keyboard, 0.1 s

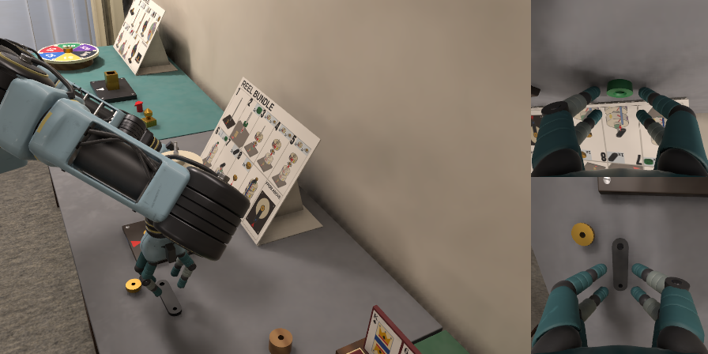R -169 713 718, 0 100 0, 87 0 49, 32, tips 19 -24 131, 19 24 131, -19 24 131, -19 -24 131. L -178 742 1148, 66 73 15, -22 0 98, 50, tips 18 33 131, 19 -33 131, -19 -33 131, -19 33 131. Base. Camera 768, 3 53 85, 100 -5 0

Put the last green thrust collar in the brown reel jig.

R> x1 L> x23
